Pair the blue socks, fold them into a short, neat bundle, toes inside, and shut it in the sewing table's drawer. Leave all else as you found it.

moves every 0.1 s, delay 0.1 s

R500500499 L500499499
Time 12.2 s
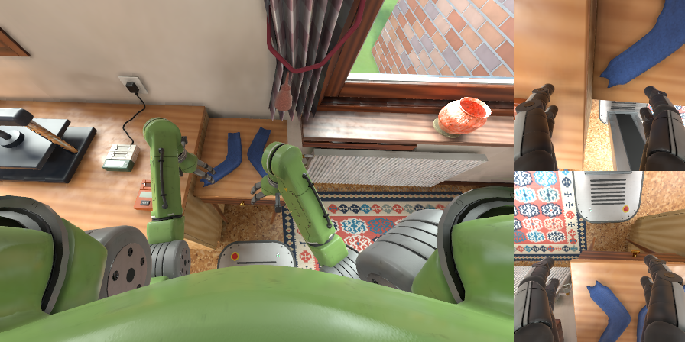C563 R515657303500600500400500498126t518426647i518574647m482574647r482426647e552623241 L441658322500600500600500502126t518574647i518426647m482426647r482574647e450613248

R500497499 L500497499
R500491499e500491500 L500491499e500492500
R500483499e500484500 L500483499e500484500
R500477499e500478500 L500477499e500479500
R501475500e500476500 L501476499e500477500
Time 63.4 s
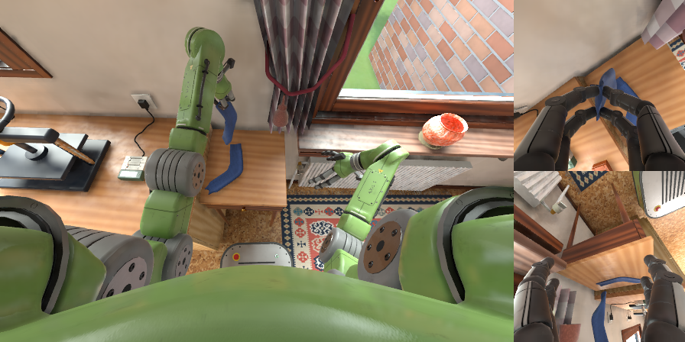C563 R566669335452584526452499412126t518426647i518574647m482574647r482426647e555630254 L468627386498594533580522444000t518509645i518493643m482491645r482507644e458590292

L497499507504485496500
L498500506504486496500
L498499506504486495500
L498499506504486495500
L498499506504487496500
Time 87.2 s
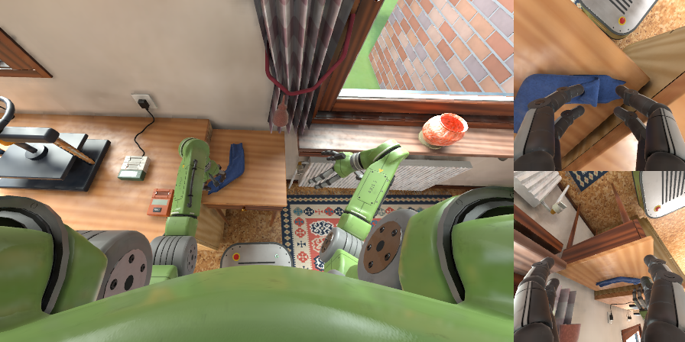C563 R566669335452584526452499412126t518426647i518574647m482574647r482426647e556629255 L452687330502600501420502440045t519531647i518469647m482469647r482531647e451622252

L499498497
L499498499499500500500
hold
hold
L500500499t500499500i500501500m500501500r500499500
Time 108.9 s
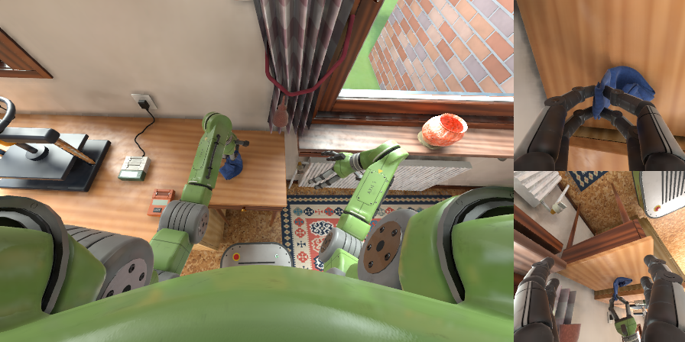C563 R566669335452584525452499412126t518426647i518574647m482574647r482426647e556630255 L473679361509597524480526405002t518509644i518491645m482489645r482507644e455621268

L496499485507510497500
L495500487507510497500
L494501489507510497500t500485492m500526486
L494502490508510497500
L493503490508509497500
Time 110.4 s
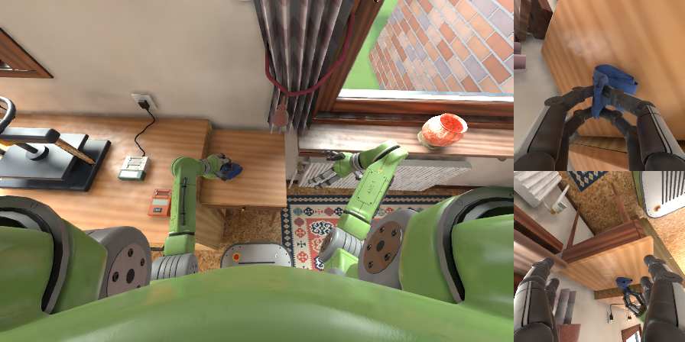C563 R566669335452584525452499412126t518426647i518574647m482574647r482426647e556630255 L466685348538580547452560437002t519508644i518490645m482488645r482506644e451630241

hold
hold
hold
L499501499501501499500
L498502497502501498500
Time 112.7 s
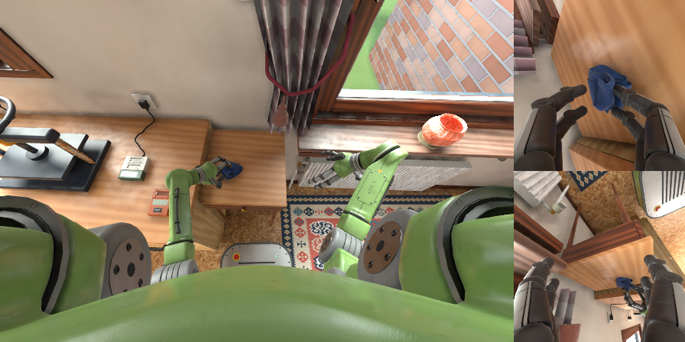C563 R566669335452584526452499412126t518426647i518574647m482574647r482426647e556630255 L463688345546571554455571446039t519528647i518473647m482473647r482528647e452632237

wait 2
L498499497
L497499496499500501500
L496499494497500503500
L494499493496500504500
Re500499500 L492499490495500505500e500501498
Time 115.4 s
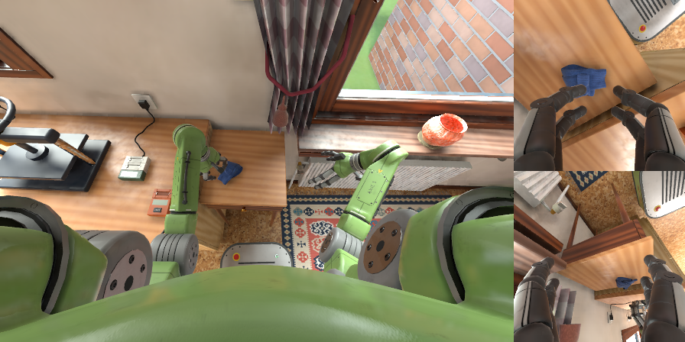C563 R566669335452584526452499412126t518426647i518574647m482574647r482426647e556630255 L458672336510599510434514426038t518527647i518473646m482473647r482527647e451623253

L501500501499500501500t500506500i500494500m500495500r500506500
L503500502497499502500t500509500i500491500m500491500r500509500
L504500504496499503500m500492500
L505500505495499503500
L506500507494498505500t500501500
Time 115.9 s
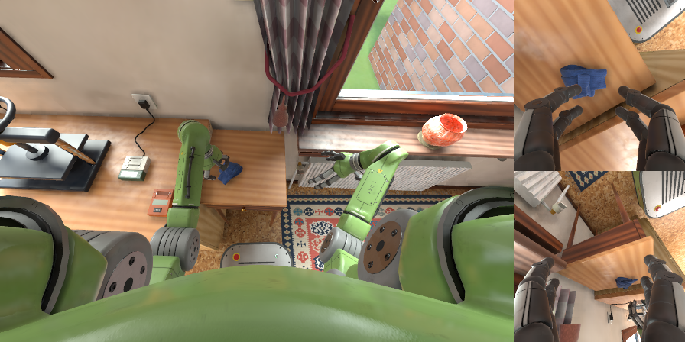C563 R566669335452584526452499412126t518426647i518574647m482574647r482426647e556630255 L459673338506600506434508425054t518535647i518465646m482465647r482535647e451622257

L507502509493497506500
L509503509493497506500
L509503509493497506500
L507504508493498507500
L507505507494498506500
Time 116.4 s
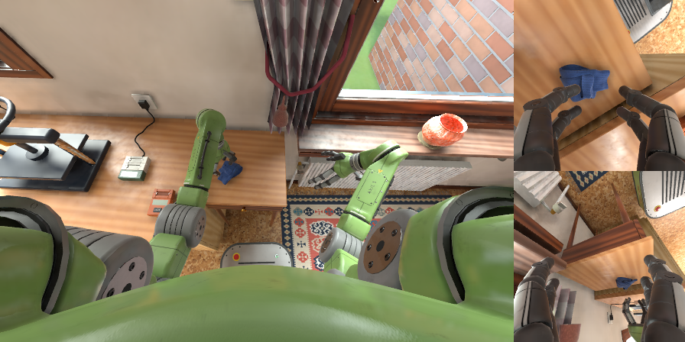C563 R566669335452584526452499412126t518426647i518574647m482574647r482426647e556630255 L463674342495600492438490422055t518536647i518464646m482464647r482536647e454618270

L507507507494498505500
L505509506495499505500
L504510504496500504500
L503510502497500502500
L502510501498500501500
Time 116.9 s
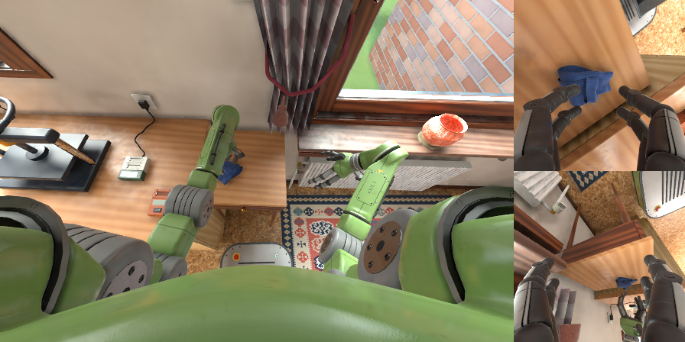C563 R566669335452584526452499412126t518426647i518574647m482574647r482426647e555630254 L466679345486597481442476422055t518536647i518464646m482464647r482536647e459615281

L501511501499500501500
L500512501
L499512499
L498511498500500500500
L497511496
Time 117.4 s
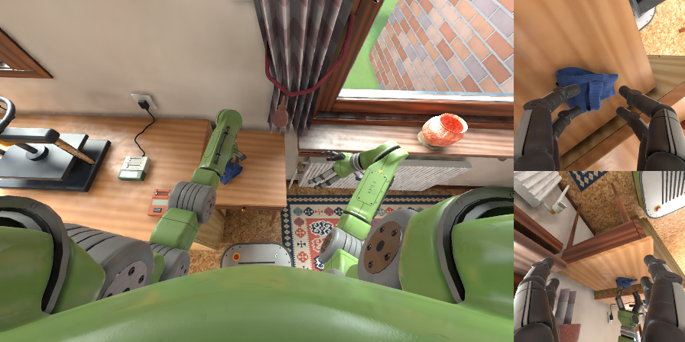C563 R566669335452584526452499412126t518426647i518574647m482574647r482426647e555630254 L466686346484596479442474423055t518536647i518464646m482464647r482536647e460617284

L495507493
L493502490
L493500489
L493499489
L493498491
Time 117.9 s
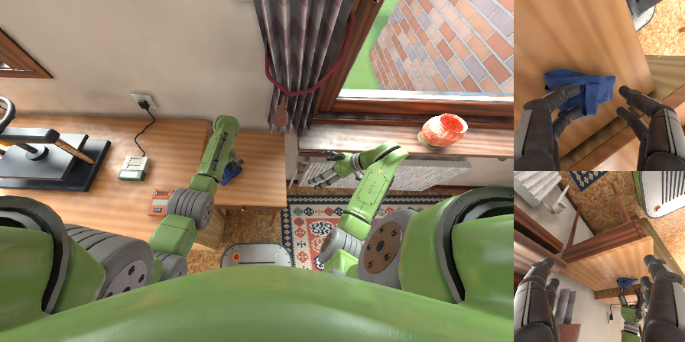C563 R566669335452584526452499412126t518426647i518574647m482574647r482426647e555630255 L463689342485596479442474423055t518536647i518464646m482464647r482536647e458619280

L494496493
L497496495
L498497497
L499498498
hold
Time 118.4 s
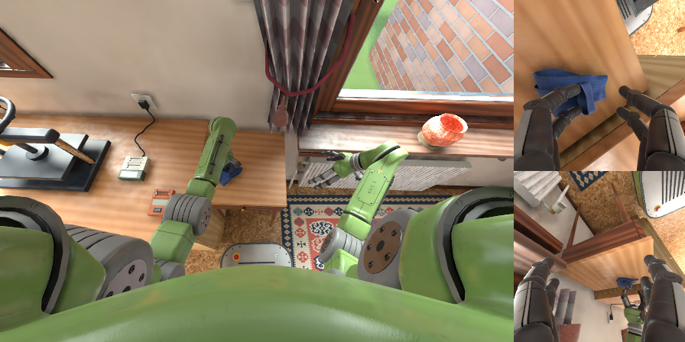C563 R566669335452584526452499412126t518426647i518574647m482574647r482426647e556630255 L461687339485597479442474423055t518536647i518464646m482464647r482536647e457619277

hold
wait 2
L498499497
L497499496
L496498494
L495498493
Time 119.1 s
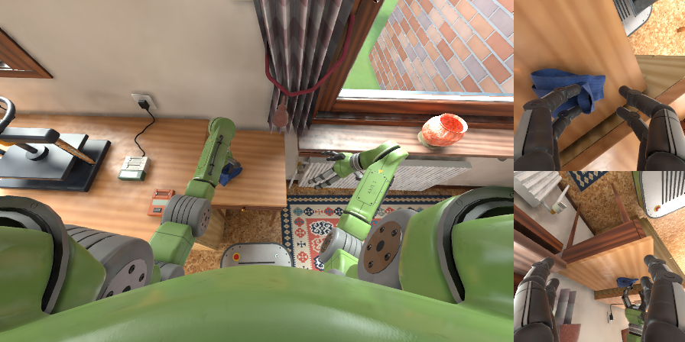C563 R566669335452584526452499412126t518426647i518574647m482574647r482426647e556630255 L461687338485596479442474423055t518536647i518464646m482464647r482536647e457619276

L493499491
L492499490
L492500489
L492501489
Re500499500 L492502489e497507490
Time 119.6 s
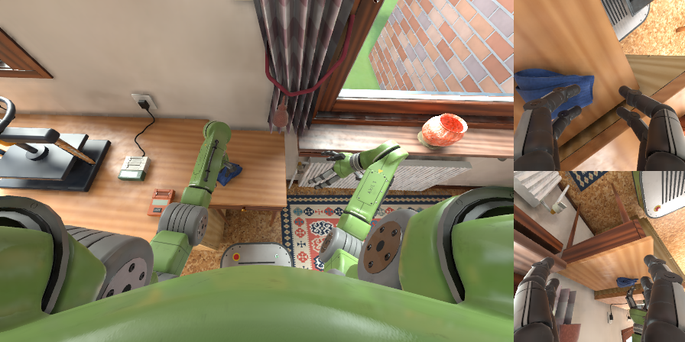C563 R566669335452584526452499412126t518426647i518574647m482574647r482426647e556630255 L457687333485597479442474423055t518536647i518464646m482464647r482536647e455621270

L492503490
L493504490
L493503490
L494499492502500499500
L496494494503500498500
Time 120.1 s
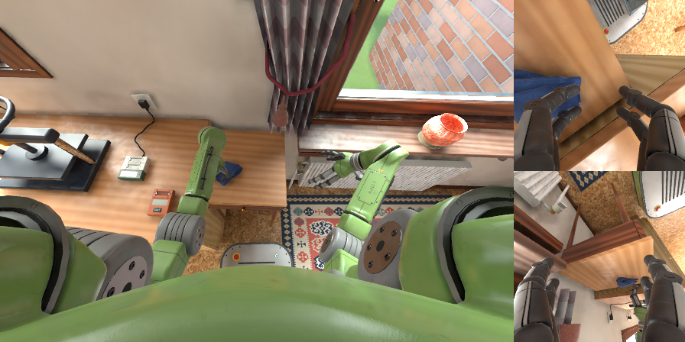C563 R566669335452584525452499412126t518426647i518574647m482574647r482426647e556629255 L453688328485597479442474423055t518536647i518464646m482464647r482536647e454623265

L498490496504500498500
L499489498504500497500
L499487499504500496500
L499487498504500497500
L500487499504500497500
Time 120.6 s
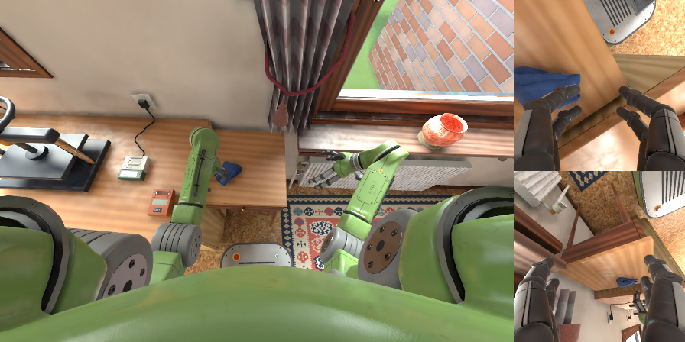C563 R566669335452584526452499412126t518426647i518574647m482574647r482426647e556629255 L452682328490599487441484421055t518536647i518464646m482464647r482536647e452622259

L501487500504501497500
L502487502504502497500
L503489503503502497500
L503490505503502497500
L504491506503502498500
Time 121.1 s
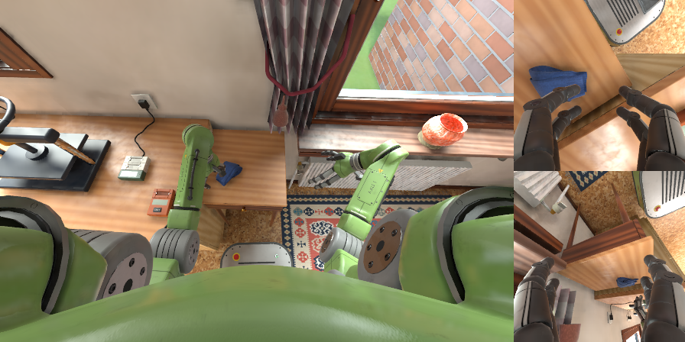C563 R566669335452584526452499412126t518426647i518574647m482574647r482426647e556629255 L454676329496600494438493422055t518536647i518464646m482464647r482536647e452621256

L505491506502502498500
L505491506502503498500
L504493506502503498500
L504495505502502499500
L503496504501501499500
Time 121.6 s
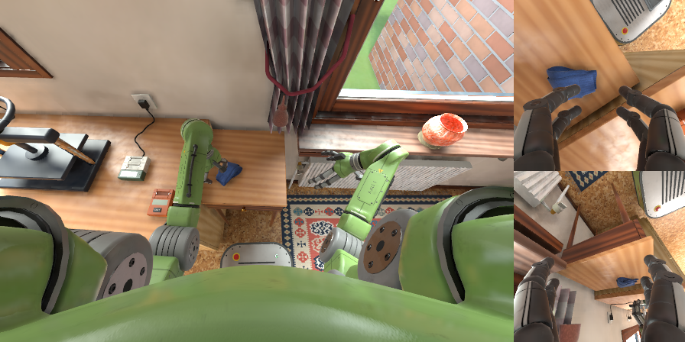C563 R566669335452584526452499412126t518426647i518574647m482574647r482426647e556629255 L456671333499600499434498425055t518536647i518464646m482464647r482536647e452620258

L502497503501501499500
L501498501
hold
hold
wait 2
L499500501 B498500500
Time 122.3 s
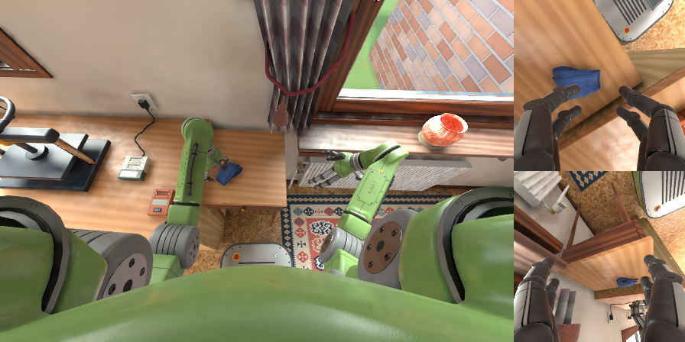C563 R566669335452584526452499412126t518426647i518574647m482574647r482426647e556629255 L457671334500600500433500425055t518536647i518464646m482464647r482536647e452620258

L499500503 B496500500
L500499504 B495500500
L500499505 B494500500
L500499507 B492500500
L499499509 B490500500
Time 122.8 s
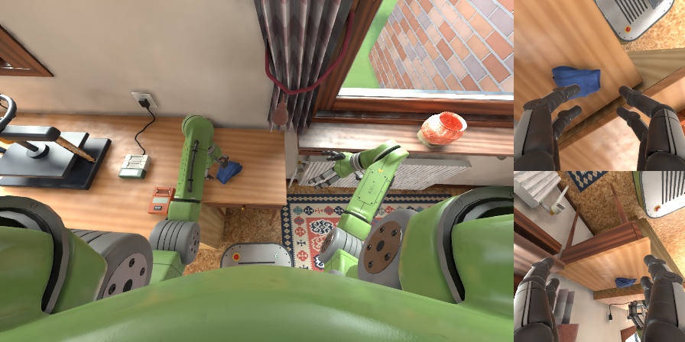C563 R566669335452584526452499412126t518426647i518574647m482574647r482426647e556629255 L457671337500600499433499425055t518536647i518464646m482464647r482536647e452620261

L499499510 B488500500
L500500511 B487500500
L500500512 B487500500
L499499513 B486500500
L499499514 B485500500
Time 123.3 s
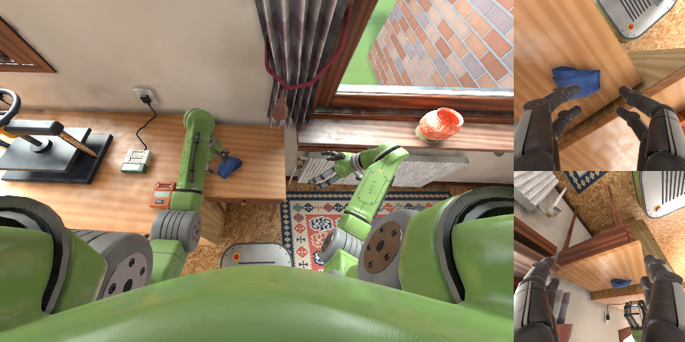C563 R566669335452584526452499412126t518426647i518574647m482574647r482426647e556629255 L457671344500600499433499425055t518536647i518464646m482464647r482536647e452619268

L500499515 B484500500
L499499515 B484500500
L499499515 B484500500
L499499515 B484500500
L499499515 B484500500
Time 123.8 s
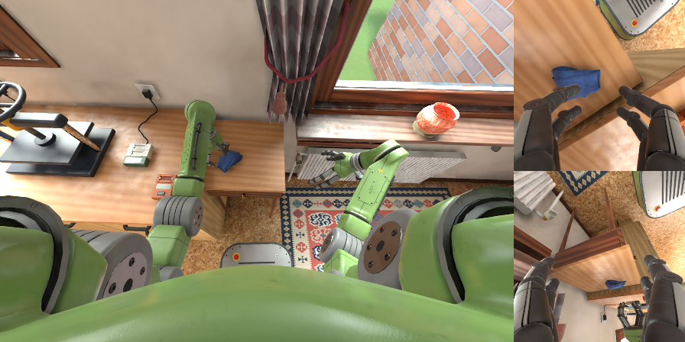C563 R566669335452584526452499412126t518426647i518574647m482574647r482426647e556629256 L457671352500600499433499425055t518536647i518464646m482464647r482536647e453617276

L500499514 B485500500
L500499514 B485500500
L499499513 B486500500
L499499511 B487500500
L500499511 B488500500
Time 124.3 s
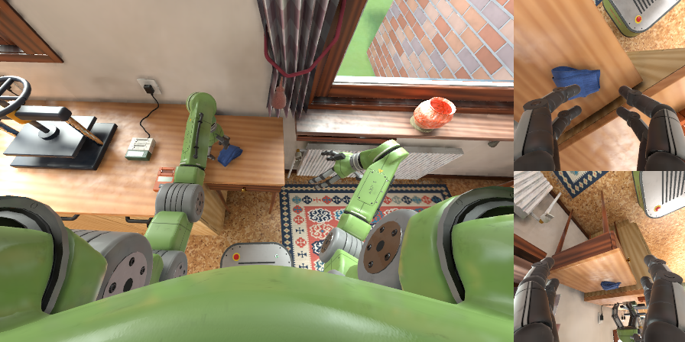C563 R566669335452584526452499412126t518426647i518574647m482574647r482426647e555629255 L457671360500600499433499425055t518536647i518464646m482464647r482536647e453615284

L500500510 B489500500
L499499508 B491500500
L499499507 B492500500
L499500505 B494500500
L500499503 B496500500
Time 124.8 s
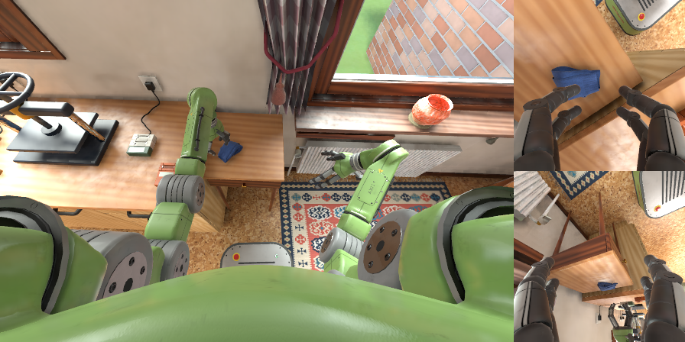C563 R566669335452584526452499412126t518426647i518574647m482574647r482426647e556629255 L457671366500600499433499425055t518536647i518464646m482464647r482536647e453613289

L500499502 B497500500
hold
hold
hold
R497501497499502500500t500505500i500495500m500495500r500505500 L500500500500502500500t500506500i500495500m500494500r500506500
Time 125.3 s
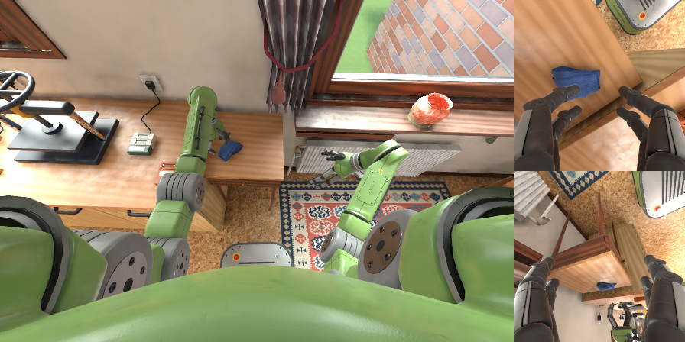C563 R566669335452584526452499412126t518426647i518574647m482574647r482426647e556629255 L457671366500600500433500425055t518536647i518464646m482464647r482536647e453613290

R494504494498504499500t500511500i500489500m500489500r500511500e495507493 L501499500500504500500t500511500i500489500m500489500r500511500e500499502
R491506490497506499500t500511500i500489500m500489500r500511500e497505496 L501499501500507500500t500515500i500484500m500484500r500516500e501500503
R488507488496509499500t500509499i500489499m500489499r500511499 L501500501500509500500t500517500i500482500m500483500r500518500
R483510485496512498500t500506500i500489500m500489500r500511500 L502499503500511500500t500517500i500482500m500483500r500518500
R480514483495513497500t500505500i500489500m500489500r500511500 L503500503500512500500i500488500
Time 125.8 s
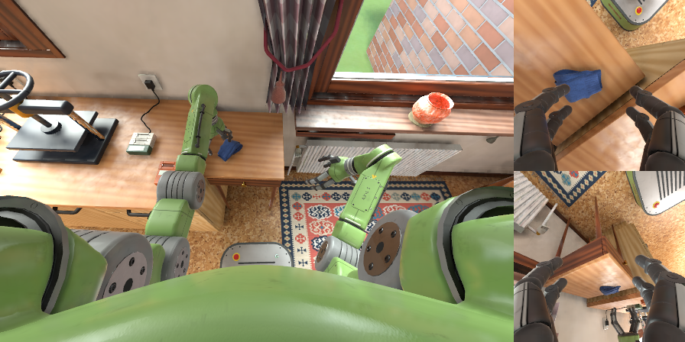C563 R561672330457586527440495420100t518441647i518557647m482557647r482443647e550631246 L457670368500600499423499436099t518558647i518443647m482443647r482557647e453612291

R477515483495514498500t500506500i500488500m500488500r500512500 L503500503500513500500
R476514484496515498500t500507500i500489500m500489500r500511500 L503500503500514500500
R475515485497515498500t500508500i500489500m500489500r500511500 L503500504500514500500
R474515487497515499500t500508500i500488500m500488500r500512500 L503499504501513500500
R473515489498515499500t500509500i500489500m500489500r500511500 L503500503501513500500
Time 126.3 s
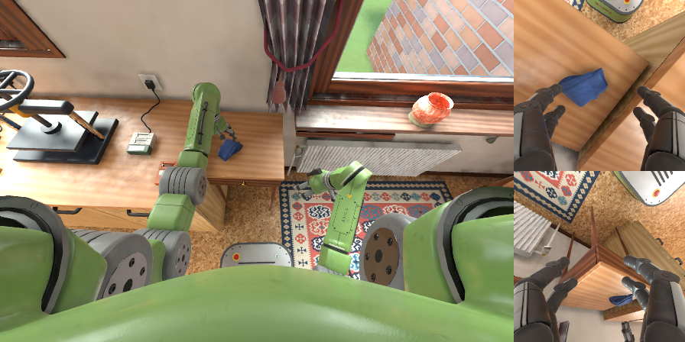C563 R548681322469590530420492441072t518452647i518540647m482540647r482460647e545637230 L459670370499600499410499457110t518563647i518437647m482438647r482563647e454612293

R472515491499514499500t500509500i500495500m500495500r500505500 L504499504500514500500
R471514494500514500500t500509500i500496500m500496500r500504500 L504500503500514500500
R470514497501514500500i500499500m500499500r500501500 L503500503500513499500
R469514498501513500500t500508499i500485497m500485497r500515497 L503500504500513499500
R469513498502512501500t500502500i500499500m500499500r500501500 L503500504501513500500
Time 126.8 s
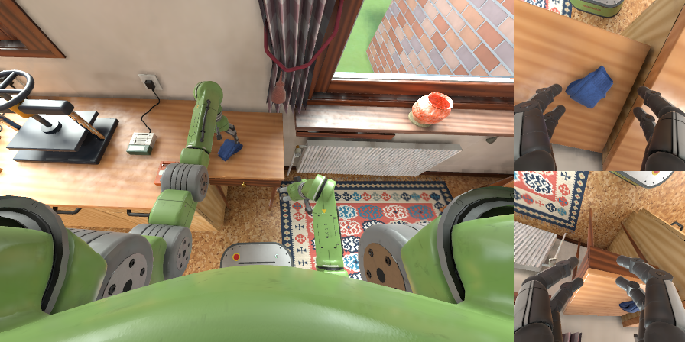C563 R533688320479591536408494462054t518463647i518533647m482533647r482467647e550637221 L461671373500600499402500480110t518563647i518437647m482438647r482563647e455612296

R469512498503512502500t500504499i500496499m500496499r500504499 L503499504501513500500
R468511497504511502500t500501500i500506501m500506501r500494501 L503499503500513500500
R468511497504510501500 L503500503500514500500
R468512498504510501500 L503500503500514500500
R468513499505509501500 L503500503500513500500
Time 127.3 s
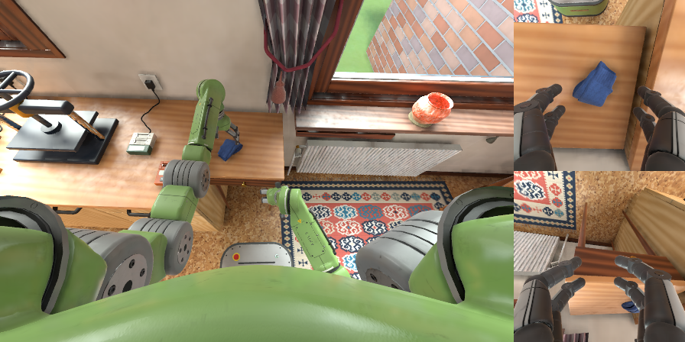C563 R516695319487588545402495482048t518467646i518531646m482531646r482469646e561638223 L463671375500600499400500506110t518563647i518437647m482438647r482563647e456611298

R469514498506508501500 L503500504500513500500
R470514498506507500500 L503500503501514500500
R471515500505506500500 L503499503501514500500
R471516503506505500500 L503499503500513500500
R472516506506505499500 L503499503500513500500
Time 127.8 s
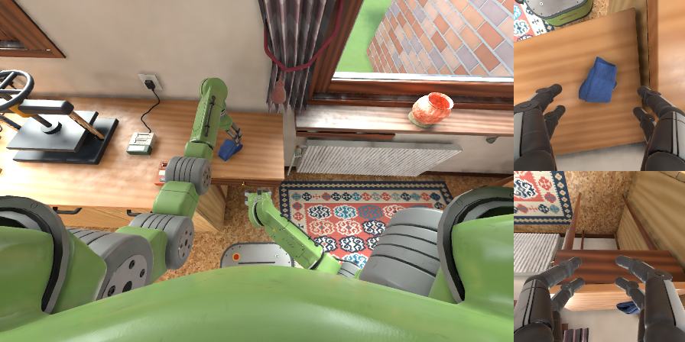C563 R500703320494583556400496496049t518467646i518532647m482532647r482468647e562642234 L465671378500600500405500532110t518563647i518437647m482438647r482563647e457611300

R474517508506504499500 L503499503500513500500
R475516510506503499500 L503500503500513500500
R479515510505503499500 L503499503501512500500
R483512509504502499500 L502500502500510500500
R488509506503501499500 L502499501500507500500
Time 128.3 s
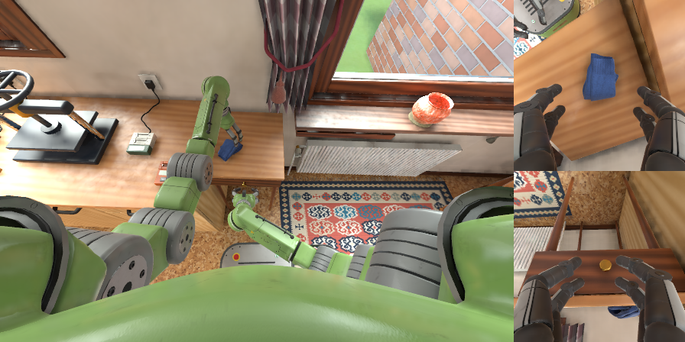C563 R487712325501576565400499503049t518467646i518532647m482532647r482468647e550644245 L466671380500600500416500554110t518563647i518437647m482438647r482563647e458610302

R492506504502500500500 L502499501500504500500
R496502502501500500500 L501500500500502500500
hold
L500498499501500500500
hold
